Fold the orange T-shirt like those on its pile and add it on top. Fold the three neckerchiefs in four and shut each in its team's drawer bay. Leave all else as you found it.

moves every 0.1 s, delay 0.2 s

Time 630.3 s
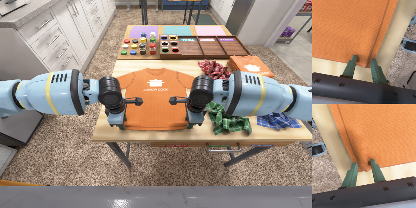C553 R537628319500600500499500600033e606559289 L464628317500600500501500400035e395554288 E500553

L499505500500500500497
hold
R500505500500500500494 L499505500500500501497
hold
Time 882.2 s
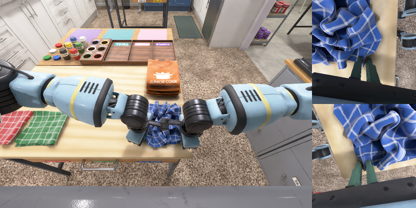C553 R528629299500600506496494600013e602553292 L487629302502600505465506407013e414548297 E500553

R500503507502501500497 L501503505501500499497
R500503507 L501504506
R500503503501500500495 L501504505501500500500
R501503503
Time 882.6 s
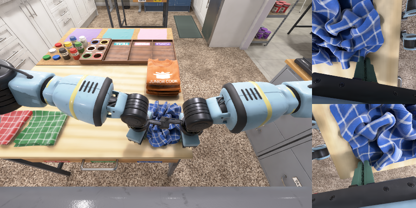C553 R528628300500600508496492600003e602551292 L488628303503600507465507407003e413548296 E500553

R501503504 L500504504501500500500
hold
hold
L500505503
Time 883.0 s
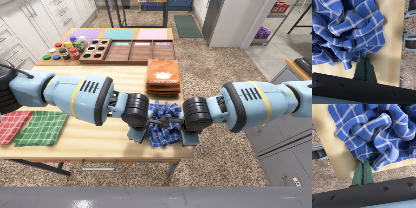C553 R528628302500600509496491600002e602551292 L488628304503600508464508407003e414548297 E500553

hold
R500502501 L500503503500499500500
R500497501499501500500 L499498502500496500500
R501490502498501500500 L498491501499493501500
R500483502498501500500 L498484500498492501500e499489500
R500480502498502500500 L497481500498491501500e497487500
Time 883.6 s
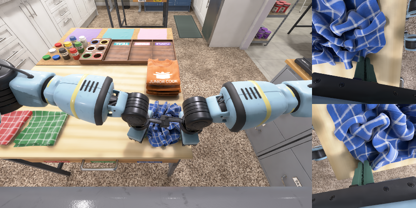C553 R528627302500600508497492600002e602550292 L488627304503600507468508406002e413547296 E500553

R499479502497502500500 L496479500498491501500e496487499
R499477503497501500500 L495477501498492501500e495487499
R502474504 L494474502498493500500e492485497
R505473504498500500500 L491473501498494500500
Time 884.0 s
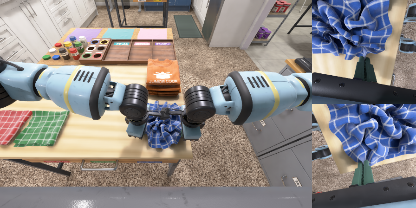C553 R528619303500600505499495600002e603546292 L486620304500600505479505402002e412543296 E500553

R506468506 L489466503499494500500
R506466506 L485465502499494500500
R505463506499500499500 L485463503499495500500
R504464504498501499500 L484464504498495500500
